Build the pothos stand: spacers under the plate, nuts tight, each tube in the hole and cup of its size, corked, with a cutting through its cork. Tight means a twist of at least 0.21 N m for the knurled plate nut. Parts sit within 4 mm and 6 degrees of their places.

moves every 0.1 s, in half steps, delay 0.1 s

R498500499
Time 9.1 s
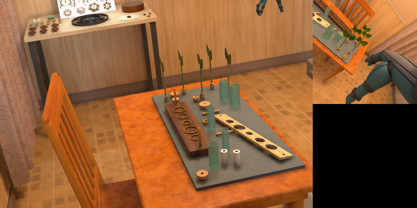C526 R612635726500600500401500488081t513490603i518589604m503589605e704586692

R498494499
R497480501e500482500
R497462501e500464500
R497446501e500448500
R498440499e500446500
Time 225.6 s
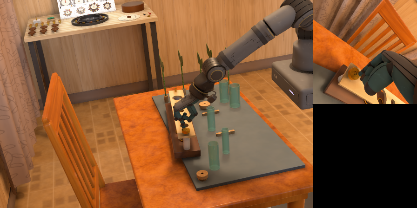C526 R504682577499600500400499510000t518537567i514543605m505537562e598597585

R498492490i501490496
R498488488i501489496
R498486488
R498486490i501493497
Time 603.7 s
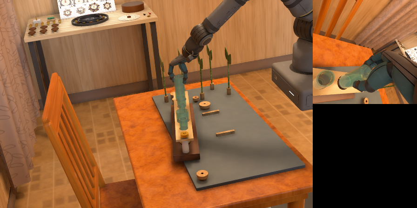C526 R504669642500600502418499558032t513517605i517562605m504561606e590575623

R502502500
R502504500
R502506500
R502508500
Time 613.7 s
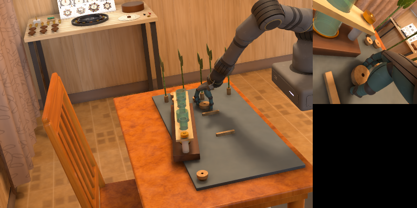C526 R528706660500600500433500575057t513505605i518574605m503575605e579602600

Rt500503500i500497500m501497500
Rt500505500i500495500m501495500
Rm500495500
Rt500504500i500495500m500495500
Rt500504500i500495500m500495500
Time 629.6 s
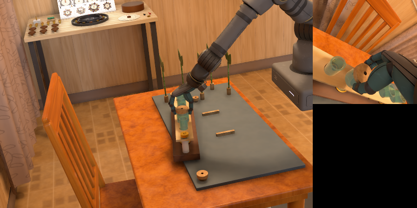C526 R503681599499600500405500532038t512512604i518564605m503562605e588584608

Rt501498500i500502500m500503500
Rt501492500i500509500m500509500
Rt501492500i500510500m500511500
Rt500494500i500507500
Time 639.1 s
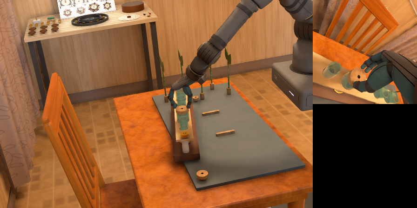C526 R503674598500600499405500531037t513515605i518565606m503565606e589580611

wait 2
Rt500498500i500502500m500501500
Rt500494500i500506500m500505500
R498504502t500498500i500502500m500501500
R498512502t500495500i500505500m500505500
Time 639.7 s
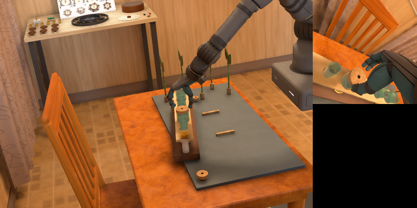C526 R503674598500600499405500531049t513508605i518571606m503570606e589580611

R498518502
R500520502
R500518502
R500512502
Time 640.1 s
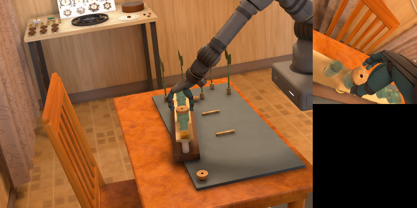C526 R503677598500600499405500531056t513505605i518574606m503574606e588581610

R500506502
hold
hold
Rt500505500i500496500m500495500
hold
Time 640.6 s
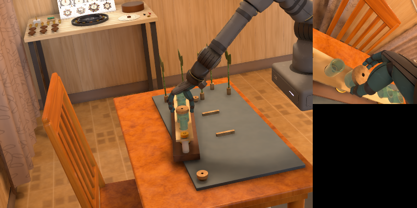C526 R503678598500600499405500531056t513505605i518574606m503574606e588582610

Rt500505500i500496500m500495500
Rt500504500i500496500m500495500
Rt500504500i500496500m500494500
Rt500504500i500496500m500494500
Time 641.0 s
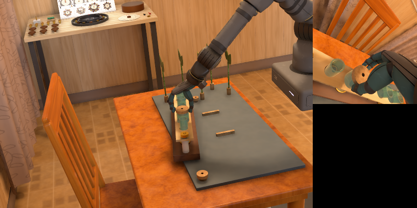C526 R503678598500600499405500531046t513510605i518569606m503568606e588582610

Rt500499500i500495500m500499500
Ri500495500
Rt500501499i500499499m500498499
Rt500508499i500498499m500496499
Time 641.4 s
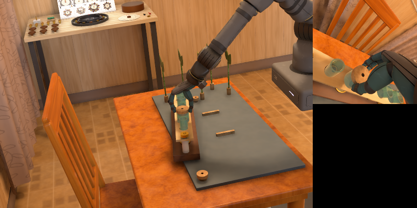C526 R503678598500600499405500531042t513510605i518565606m503565606e588582610

Rt501512499i499496499m500495499
Rm500496499
Ri500494499m500495499
hold
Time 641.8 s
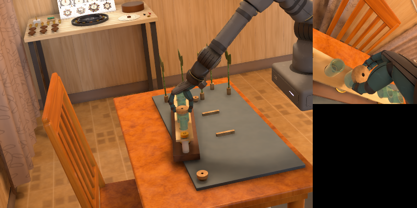C526 R503678598500600499405500531040t513512604i518565605m503564605e588582610

hold
hold
R498498502
R498496502
R500494500
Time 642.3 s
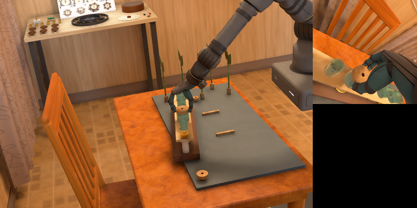C526 R503678598500600499405500531039t513512604i518565605m503563605e588582610

hold
R502496500
R500496502
hold
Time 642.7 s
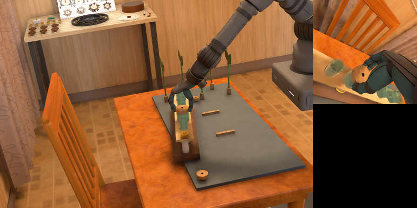C526 R503677598500600499405500531039t513512604i518565605m503563605e588582610

hold
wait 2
R500502500
R500504502e502504489
R498506502
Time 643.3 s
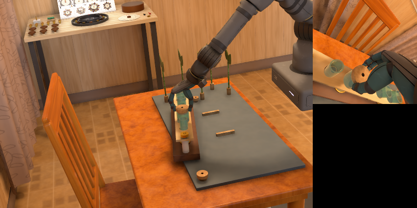C526 R503677598500600499405500531039t513512604i518565605m503563605e588582610

R498506502
R498504502
hold
R500502502
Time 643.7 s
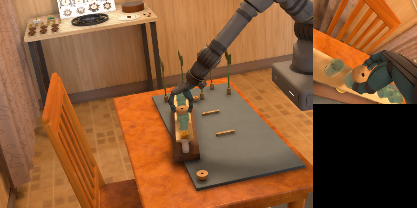C526 R503678598500600499405500531039t513512604i518565605m503563605e588582609

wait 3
Rt500505500i500497500m500498500
Rt500499500i500499500m500499500
Ri500501500m500501500
Rt500499500i500502500m500502500
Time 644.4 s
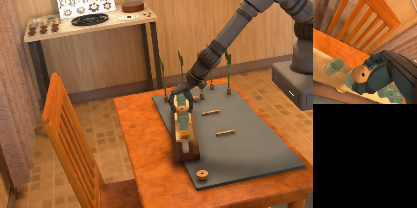C526 R503678598500600499405500531041t513510605i518565605m503564605e588582609

Rt500498500i500503500m500503500
Rt500497500i500503500m500503500
Rt500493500i500507500m500509500
Rt500495500
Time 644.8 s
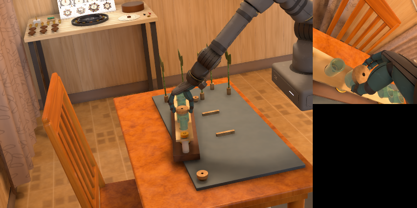C526 R503678598500600499405500531047t513508605i518568605m503567605e588582609

Ri499505500
Rm501502500
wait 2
R498496500
R498490500
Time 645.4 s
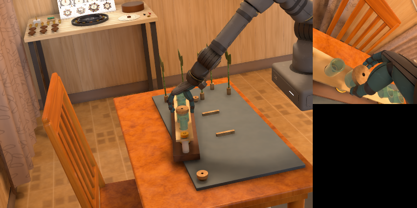C526 R503678598500600499405500531058t513504605i518574605m504574606e588582609

R500482500
R502474498t500501500i500499500
R505474483500498500500
R507474466500496500500t500502500i500498500m500499500
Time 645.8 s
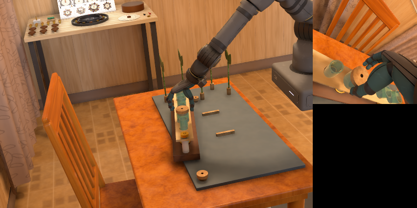C526 R503676598500600499405500531058t513504605i518574605m504574606e589581610

R512480438500492500500t500504500i500497500
R516486419500490500500t500502500i500498500m500498500
R515492403500488500500t500503500i500497500
R515496395500486500500t500507500i500494500m500497499e505518466
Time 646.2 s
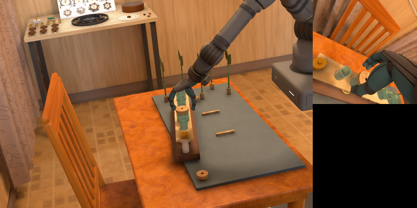C526 R505672589500600499404500528053t513507605i517572605m504573606e591580609

R514502391500486500500t500501500i500499500m500499500e502526461
R518512390500486500500t500505500i500497500m500497500e501532457
R517524394498488500500t500498500i500502500m500499500e495538458
R517538403498490500500e493546456
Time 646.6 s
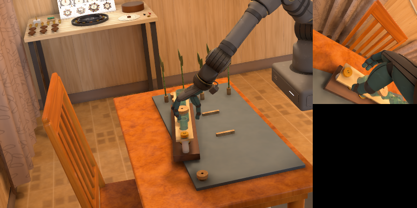C526 R508673570500600500402500520047t513510605i517568605m504571605e591584602

R512550410498490500500e486556460
R509560414500492500500t500499500e480564463
R508568419500492500500
R511572424500494500500
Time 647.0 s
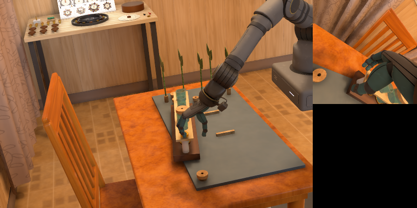C526 R510680553500600500401500514048t513509605i517570605m504570605e589594595

R513570434498494500500
R512564447498494500500
R505554464
R502550479
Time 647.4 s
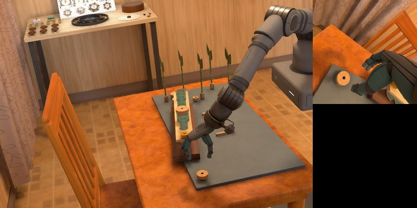C526 R512693541500600500401500510048t513509605i517570605m504570605e587606589

R500544492
R502542498
R500536500
R502532500
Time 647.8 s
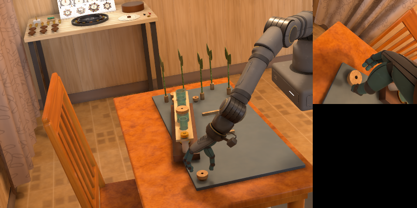C526 R513701538500600500400500510048t513509605i517570605m504570605e586614588

R500522500
R500516500
hold
hold
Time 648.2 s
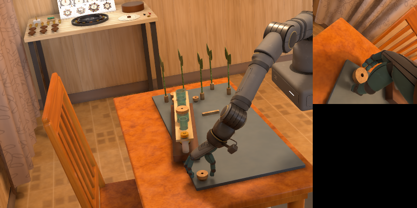C526 R513706538500600499400500509048t513509605i517570605m504570605e585618587

hold
Rt500503500i500497500m500497500
Rt500505500i500495500m500495500
Ri500495500
Rt500504500i500495500m500495500
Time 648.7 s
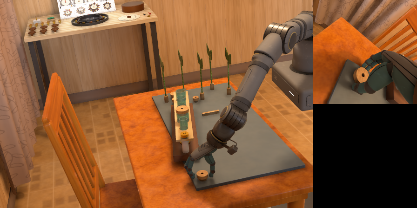C526 R513706538500600499400500509042t513512605i517566605m504567605e585618587

Rt500504500i500495500m500495500
Rt500504500i500496500m500495500
Rt500504500i500496500m500495500
Rt500500499i500498500m500495500
